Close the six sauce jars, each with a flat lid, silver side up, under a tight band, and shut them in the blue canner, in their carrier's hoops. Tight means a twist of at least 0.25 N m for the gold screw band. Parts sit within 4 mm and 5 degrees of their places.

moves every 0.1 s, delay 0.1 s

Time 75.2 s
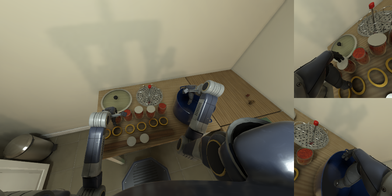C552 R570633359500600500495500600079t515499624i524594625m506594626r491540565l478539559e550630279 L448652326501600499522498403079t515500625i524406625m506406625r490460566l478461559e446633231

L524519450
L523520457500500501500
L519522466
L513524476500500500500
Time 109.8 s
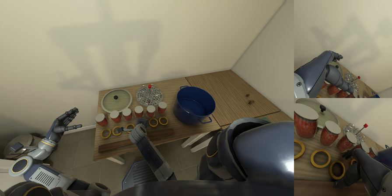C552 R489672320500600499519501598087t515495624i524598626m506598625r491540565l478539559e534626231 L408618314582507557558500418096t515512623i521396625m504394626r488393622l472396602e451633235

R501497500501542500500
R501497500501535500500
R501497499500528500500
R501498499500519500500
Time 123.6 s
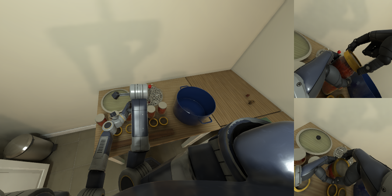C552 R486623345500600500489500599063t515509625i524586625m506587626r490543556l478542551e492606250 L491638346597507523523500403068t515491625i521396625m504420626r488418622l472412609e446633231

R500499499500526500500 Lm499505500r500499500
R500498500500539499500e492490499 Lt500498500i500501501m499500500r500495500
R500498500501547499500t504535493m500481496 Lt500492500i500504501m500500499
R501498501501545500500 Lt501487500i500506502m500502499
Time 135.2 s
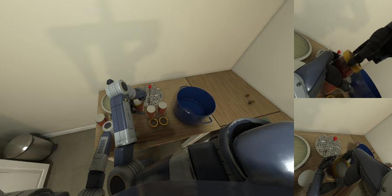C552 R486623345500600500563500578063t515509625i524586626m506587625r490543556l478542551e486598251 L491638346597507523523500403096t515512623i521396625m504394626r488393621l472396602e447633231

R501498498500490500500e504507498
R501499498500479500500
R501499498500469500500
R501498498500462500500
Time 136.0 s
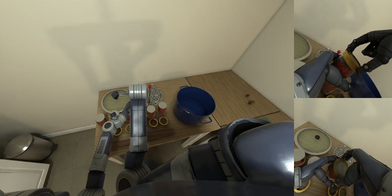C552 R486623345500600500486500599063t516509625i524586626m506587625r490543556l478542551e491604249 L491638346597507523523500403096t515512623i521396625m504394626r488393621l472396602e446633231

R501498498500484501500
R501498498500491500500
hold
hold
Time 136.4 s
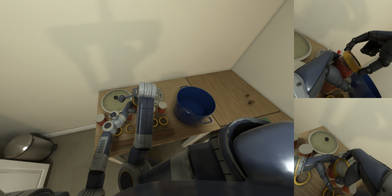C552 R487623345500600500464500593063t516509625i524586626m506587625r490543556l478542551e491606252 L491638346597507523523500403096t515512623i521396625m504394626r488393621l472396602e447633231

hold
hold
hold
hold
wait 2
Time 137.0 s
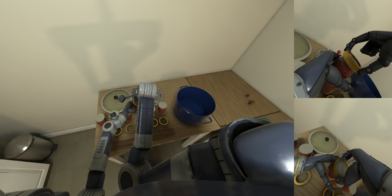C552 R487623345500600500464500593063t516509625i524586626m506587625r490543556l478542551e491606252 L491638346597507523523500403096t515512623i521396625m504394626r488393621l472396602e447633231

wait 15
L502500499t500490502i500505501m500505500r500506500l500503502
Li500505501
L502499499t500492501i500503500r500506500l500503502
L502499499t500496500i500494499m500504500r500506500l500503502
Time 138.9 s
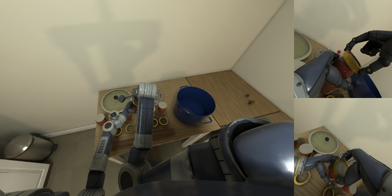C552 R487623344500600500464500593063t516509625i524586626m506587625r490543556l478542551e491606252 L491638346597507523523500403088t515504625i520403627m504398626r488399621l472399604e446633231

Lt500497500m500504500r500506500l500504502
Lt500496500m500504500r500506500l500504502
Lt500496500m500504500r500506500
Lt500496500m500504500r500506500l500503501
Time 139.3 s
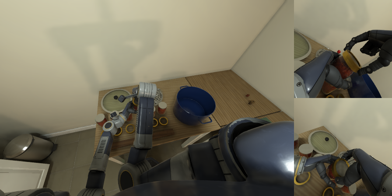C552 R487623345500600500464500593063t516509625i524586626m506587625r490543556l478542551e491606252 L492638346597507523523500403085t515499625i521397625m504403626r488406621l472403606e446633231

Lt500496500m500504500r500506500l500504502
Lm500505500r500506500
Lt500497500m500504500r500506500l500507502
Lt500497500m500505500r500505500l500509501
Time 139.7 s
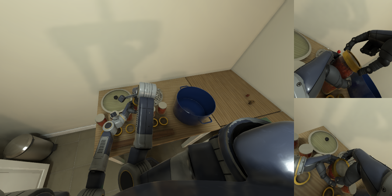C552 R487623345500600500464500593063t516509625i524586626m506587625r490543556l478542551e491606252 L492638346597507523523500403078t515495625i521397625m504408626r488414621l472407608e446633231

Lt500497500m500505500r500505500l500503501
Lt500497500m500505500r500505500l500498500
Lt500497500m500505500r500505500
Lt500502500m500505500r500500501
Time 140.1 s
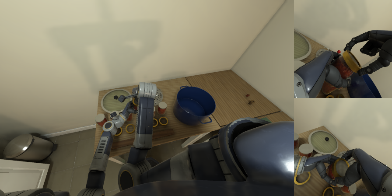C552 R487623345500600500464500593063t516509625i524586626m506587625r490543556l478542551e491606252 L492638346597507523523500403072t515492625i521397625m504414626r488419621l472410609e446633231

Lm500505500r500499500
R500498499500502500500t501535492i497482498m501482497 Lm500505500
R500498499500513500500 Lm500505500
R500498499501526500500 Lt500501500m500506500
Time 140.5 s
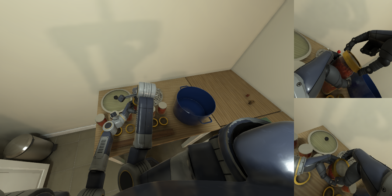C552 R487623345500600500468500595063t515509624i523586626m506587626r490543556l478542551e491605252 L492638346597507523523500403071t515494625i521397625m504420626r488419621l472410609e446633231

R500499499501538500500e496493487 Lm500506500
R500499500500545500500 Lm500506500
R500498500501544500500 Li500502501m500501500r500499500
R500497501501536500500e492490507 Lt500495500i500506502m500501499
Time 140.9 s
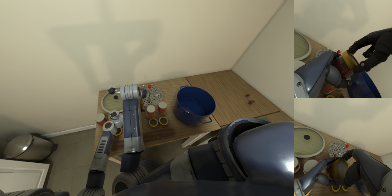C552 R486623345500600499526501597063t514508624i523586626m507587626r490543556l478542551e489602247 L492638346597507523523500403068t515495625i521397625m504426626r488419621l472410609e446633231

R502497501501521500500 Lt500489500i500508502m500502499l500501500
Rt503536493i498484499 Lt500487499i500508501m500504498r500501500
R502498499 Lt500491500m500505498l500502501
Lt500491500i500505500m500509498l500504501
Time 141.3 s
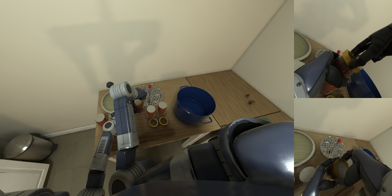C552 R486623345500600500550500587063t514508624i523586626m507587626r490543556l478542551e487599249 L492638346597507523523500403057t515488624i521406627m504425626r488418621l472410609e447633231

Lt500494500i500503500m500508499r500501500l500503501
Lt500497500i500499500m500502500r499500500l500501500
Lt500501500i500496500m500498500r500499500l500498499
Rt504535493i498483499m500482497 Lt500502500i500495500m500497499r500497500l501500500
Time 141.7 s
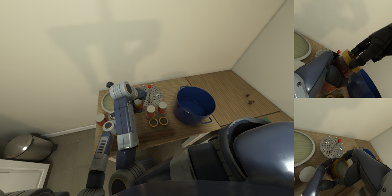C552 R486623345500600500550500587063t514508624i523586626m507587626r490543556l478542551e487599249 L492638346597507523523500403057t515489624i521408627m504425626r487419621l472410609e447633231

Lt500503500i500496500m500496499r501495500l500496499
Lt500504500i500496500m500496500r500495500l500496499
Lt500515500i500494499m500480500r500486500l500492496
Lt500521498i500494498m500475500r500482500l500491495
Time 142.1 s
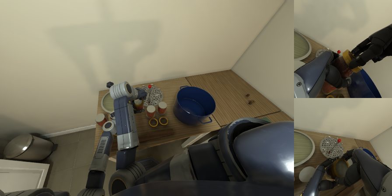C552 R486623345500600500550500587063t515508624i523586626m507587626r490543556l478542551e487599249 L491638346597507523523500403068t515493624i521401626m504419626r488413621l472405607e447633231

Li500494498m500478499
R501498499500501500500 Lt500508499r500492500
Lr500495500l499494497
hold
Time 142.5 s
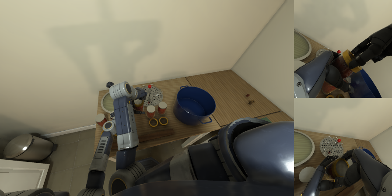C552 R486623345500600500551500586063t516508624i524586626m507587626r490543556l478542551e487599249 L492638346597507523523500403096t515513623i521395624m504394625r488396622l473400605e447633231

Ll499496498
hold
hold
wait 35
R501498499500498500500
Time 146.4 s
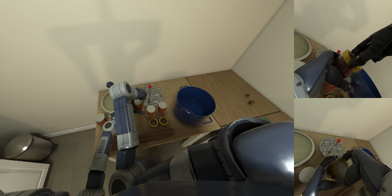C552 R486623345500600500551500586063t516508624i524586626m507587626r490543556l478542551e487599249 L492638346597507523523500403096t515512623i521395624m504394625r488393622l472395602e447633231

R501498498500488500500
R501498498500477500500
R500498498500467500500
R501498498500461500500t501536493i499483499m499482497e507510501
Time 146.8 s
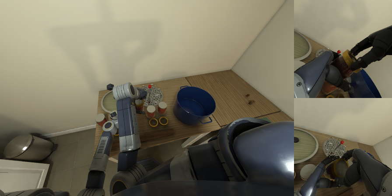C552 R486623345500600500534500594063t516508624i524586626m507587626r490543556l478542551e488600247 L492638346597507523523500403096t515512623i521395624m504394625r488393622l472395602e447633231

R502498498501464500500
R502498499501472500500
R501498499500482500500
R501499498500491500500
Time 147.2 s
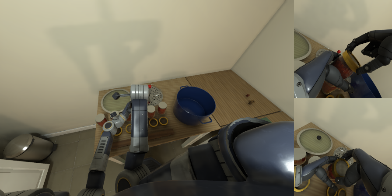C552 R486623345500600501483500599063t515509624i524586626m506587626r490543556l478542551e490604249 L491638346597507523523500403096t515512623i521395624m504394625r488393622l472395602e446633231

R501499498500496500500
hold
hold
R501498499
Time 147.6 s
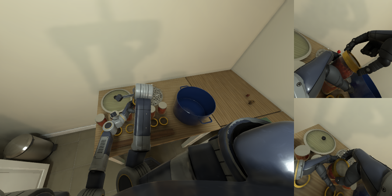C552 R486623344500600500474500597063t515509624i524586626m506587626r490543556l478542551e491604250 L492638346597507523523500403096t515512623i521395624m504394625r488393622l472395602e446633231

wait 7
Rt503535493m500481496
hold
hold
hold
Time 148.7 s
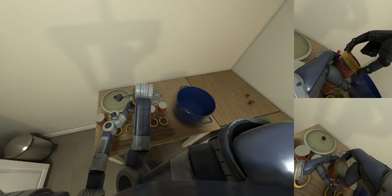C552 R487623344500600500474500597063t515509624i524586626m506587626r490543556l478542551e490604250 L492638346597507523523500403096t515512623i521395624m504394625r488393622l472395602e446633231

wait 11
Lt500492501i500506501m500503500r500504500l500502501
L500499498t500491501i500508501m500505500r500505500l500503502
Lt500492501i500507501r500505500
Lt500494500i500505500m500505500r500505500
Lt500494500i500505500m500505500r500505500l500503502
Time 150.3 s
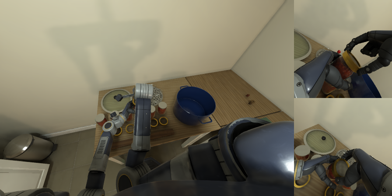C552 R487623344500600500474500597063t515509624i524586626m506587626r490543556l478542551e490604250 L491638346597507523523500403088t515503624i521403625m504398625r488398622l472398604e447633231

Lt500495500m500505500r500505500l500504502
Lt500494500i500504500m500505500r500505500
Lt500493500i500505500m500505500r500505500l500502501
Lm500505500r500505500l500502501
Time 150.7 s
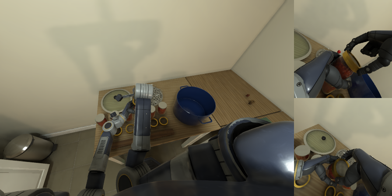C552 R487623344500600500474500597063t515509624i524586626m506587626r490543556l478542551e490604250 L491638346597507523523500403076t515497624i521408625m504404625r488404622l472402605e447633231

Lt500495500i500504500m500505500r500505500l500502501
Lt500496500i500505500m500505500r500505500l500503501
Lt500496500m500505500r500505500l500504502
Lt500501500i500505500m500505500r500505500
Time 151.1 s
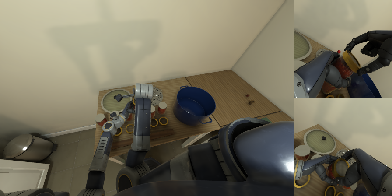C552 R486623344500600500474500597063t515509624i524586626m506587626r490543556l478542551e490604250 L491638346597507523523500403063t515490624i521414625m504411625r488411621l473404607e447633231

Li501505500m500505500r500505500l500507502
Li501505500m500505500r500505500l500509501
Li501500500m500505500r500505500l500507501
Li500499500m500505500r500505500l500505500
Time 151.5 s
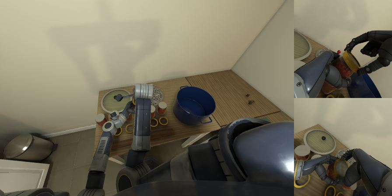C552 R487623344500600500474500597063t515509624i524586626m506587626r490543556l478542551e491604250 L491638346597507523523500403058t515491624i521419625m504417625r488417621l473413609e447633231

R501498499500502500500 Lm500505500r499505500l500499500
R500498500500513500500 Lm500505500r499500500l500499500
R500498500500526501500t504536493i498483498m500482496 Lm500505500r500499500
R501498499500537500500e495491491 Lm500505500
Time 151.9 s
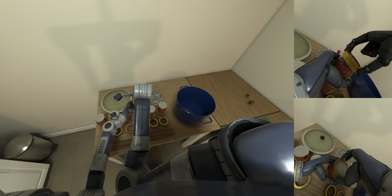C552 R486623345500600499488501599063t515509624i524586626m506587626r490543556l478542551e489602248 L491638346597507523523500403056t515492624i521419625m504424625r487421622l473414609e446633231

R501499500501544500500 Lt500498500i500501500m500501500l500501500
R501498501501543500500 Lt500493500i500503500r500501500
R501498501501536499500 Lt500488500i500506500m500501499l500502501
R502498501501521499500 Lt500486499i500507499m500503498r500502500l500503501
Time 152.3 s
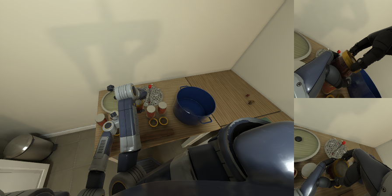C552 R486624345499600499542501591063t516508624i524586626m506587626r490543556l478542551e487598248 L492638346597507523523500403053t515491624i521419625m504425626r488420622l473414609e447633231

Lt500489499m500504498
Lt500488499i500507499m500507498r500502500
Lm500507499
L500500498t500492500i500504500m500505499l500502500
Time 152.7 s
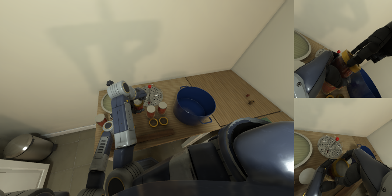C552 R486624345500600500558500582063t516508624i524586626m506586626r490543556l478542551e485596249 L492638346597507522522500403048t516486624i521422625m504425625r488421622l472414609e447633231

R502498500 Lt500497500i500501500m500501500r500501500l500501500
Lt500501500i500499500m500498500r500499500l500499500
Rt501536493 Lt500502500i500498500m500497500r500497500l500498500
Lt500503500i500497500m500496499r500496500l500496500
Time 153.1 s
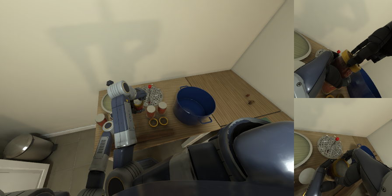C552 R486624345500600499558501582063t516508624i524586626m506586626r490543556l478542551e485596249 L492638346597507523523500403051t516488624i521421625m504424626r488421622l472412609e447633231

Lt500504500i500496500m500496499r500495500
Lt499512500i500488500m500485499r500488500l501494498
Lt499519500i500481500m500478500r500481500l499486493
Lt499519498i500480499m500475499r500480500l500485492
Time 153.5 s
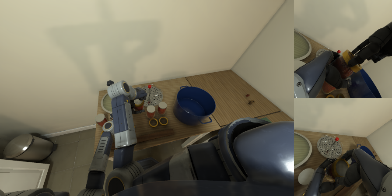C552 R487624345500600500558500582063t515508624i524586626m506587626r490543556l478542551e485596249 L491638346597507523523500403070t515497624i521411625m504413625r487411622l473406607e447633231

Lt500511498m500485500l500491495
Lr500494499l500498499
Lt500501500
R501498499500501500500 Lr500499500
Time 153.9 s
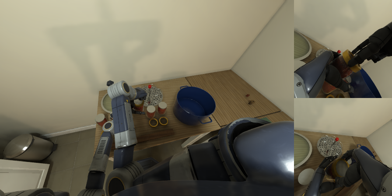C552 R486624345500600500558500582063t515508624i524586626m506587626r490543556l478542551e485597249 L491638346597507523523500403096t515512623i521395624m504393625r487394622l472395602e447633231

hold
hold
hold
R501498498500498500500
R501498498500489500500
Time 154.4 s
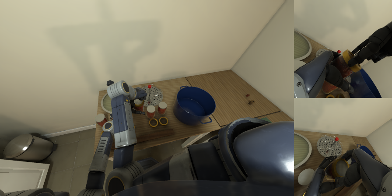C552 R486624345500600500558500581063t515508624i524586626m506587626r490543556l478542551e485596249 L491638346597507523523500403096t515513623i521395624m504393625r487393622l472395602e447633231

R501499498500479500500e506509494
R501498498500469501500
R501498498500462501500
R502498498501459500500e507510503
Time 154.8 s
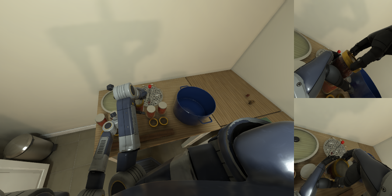C552 R486623345500600499531501595063t515508624i524586626m506587626r490543556l478542551e487599247 L491638346597507523523500403096t515512623i521395624m504393625r487393622l472395602e447633231

R502498498501460500500
R502498499500466500500
R501498499500474500500
R501498499501484500500
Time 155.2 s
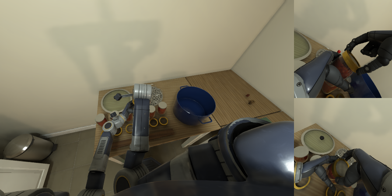C552 R486623345500600500474500597063t515508624i524586626m506587626r490543556l478542551e489603250 L491638346597507523523500403096t515512623i521395624m504393625r487393622l472395602e446633231

R501498498500491500500
hold
hold
hold
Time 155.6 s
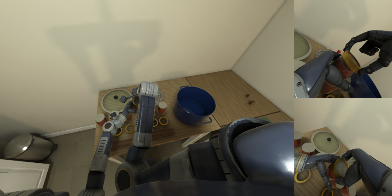C552 R487623344500600500458500591063t515508624i524586626m506587626r490543556l478542551e489603253 L491638346597507523523500403096t515512623i521395624m504393625r487393622l472395602e447633231

Lt500496501i500508501m500505500r500504500l500503502
Lt500495501i500510501r500505500l500504502
Lt500495501m500505500
L500499499t500493500i500506500m500505500r500504500l500502501
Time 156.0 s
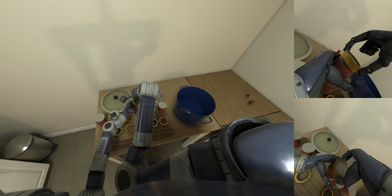C552 R487623344500600500458500591063t515508624i524586626m506587626r490543556l478542551e489603253 L491638346597507523523500403093t515508624i521403625m504398625r487398622l472399604e447633231

Lt500494500i500506500m500505500r500504500l500499500
Lt500494500i500507500m500505500r500504500
Lt500494500i500507500m500505500r500504500l500501501
Lt500494500i500507500m500505500r500504500l500504502
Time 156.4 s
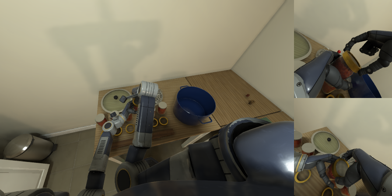C552 R487623344500600500459500591063t515508624i524586626m506587626r490543556l478542551e489603253 L491638346597507523523500403080t515501624i521410625m504403625r488402622l472398604e447633231

Rt501536493m501482496 Lt500494500i500506500m500505500r500504500
Lt500494500i500506500m500505500r500505500
Lt500494500i500506500m500505500r500505500l500502501
Lt500495500i500505500m500505500r500505500
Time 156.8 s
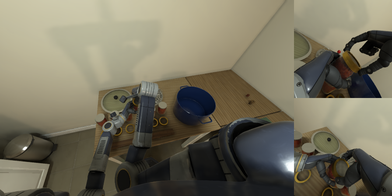C552 R487623344500600500459500591063t515508624i524586626m506587626r490543556l478542551e489603253 L491638346597507523523500403066t515494624i521418625m504409625r488407622l472402606e447633231

Lt500495500i500500501m500505500r500505500l500502501
Lt500501500i500499500m500505500r500505500l500503501
Lt500501500m500505500r500505500l500504502
Lm500505500r500505500
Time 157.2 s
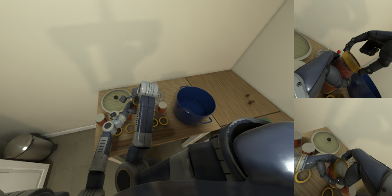C552 R487623344500600500459500591063t515508624i524586626m507587626r490543556l478542551e489603253 L491638346597507523523500403059t515491624i521419626m504415625r488413622l472405607e447633231

Lm500505500r500505500l500507502
Lm500505500r500505500l500508501
Lm500505500r500505500l500507501
Lt500498500m500499500r500506500l500506500
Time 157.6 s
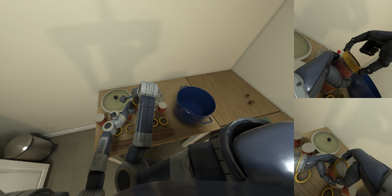C552 R487623344500600500459500591063t515508624i524586626m507587626r490543556l478542551e489603253 L491638346597507523523500403057t515492624i521419625m504421625r488419622l473413609e447633231

Lt500492500i500503500m500500499r500501500l500509500
Lt500487500i499506500m500501500r500501500l500505500
Lt500485500i499507500m500503500r500502499l500501500
Li500505500l500502500
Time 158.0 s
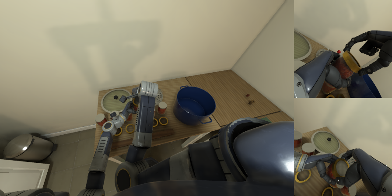C552 R487623344500600499459501591063t514509624i524586626m507587626r490543556l478542551e489603253 L491638346597507523523500403053t515490624i521422625m504422625r487421622l472418609e447633231

Rt504536493
Lm500502499
Ll500504501
R501498499501500500500
hold
Lr500502500l501503500
R500498499501502501500
R500498499501513501500
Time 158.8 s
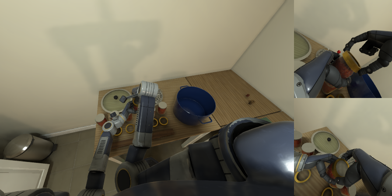C552 R487623344500600500458500591063t515508624i524586626m507587626r490543556l478542551e489603253 L491638346597507523523500403053t515489624i521421625m504423625r487421621l472417609e447633231

R501499500500525500500e500497486
R500499500500536500500
R500499499501545500500e494488487
R500498500501548500500e496495499 L501499499
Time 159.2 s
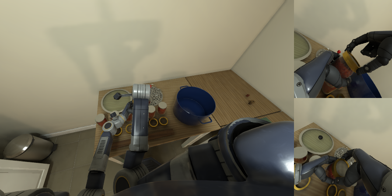C552 R486624345499600499501501600063t515508624i524586626m507587626r490543556l478542551e488600246 L491638346597507523523500403052t515489624i521421625m504422625r487421622l472417609e446633231

R500498500501548499500e497499512
R502498501501543499500t505536493m499482496
R502498501501535500500
R502498500501520500500 Lt502488499l500504501
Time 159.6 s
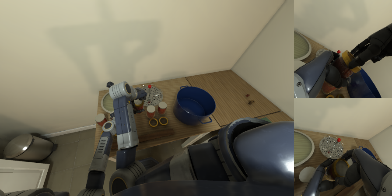C552 R486624345500600500558500581063t515508624i524586626m507587626r490543556l478542551e486598250 L491638346597506523523500403052t515489624i521421625m504422625r487421622l472417609e447633231

R502498499501507499500
hold
hold
Lt500492500i500504500l500502500
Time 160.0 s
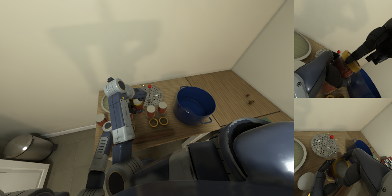C552 R487624345500600500572500570063t517508624i524586626m506586625r490543556l478542551e485596253 L492638346597506523523500403052t516489624i521421625m504422625r487421622l472417609e447633231

Lt500497500i500502500m500501500r500501500l500501500
R501498499 Lt500501500i500499500m500499500r500499500l500499500
Rt502536493 Lt500502500i500498500m500498500r500498500l500498500
Lt500503500i500497500m500496500r500496500l500497500
Lt500504500i500496500m500495500r500495500
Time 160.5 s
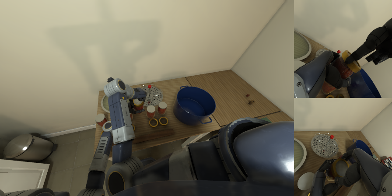C552 R487624345500600500572500570063t517508624i524586626m506586625r490543556l478542551e485596253 L491638346597507523523500403056t516491624i521419625m504421625r487420622l472415609e447633231

Lt500511500i500486500m500486500r500486500l500489498
Lt500518499i500479499m500480500r500484499l499483494
Rt501536493 Lt500517499i500481498m500479500r500483500l500483492
Lt499510499l500492495
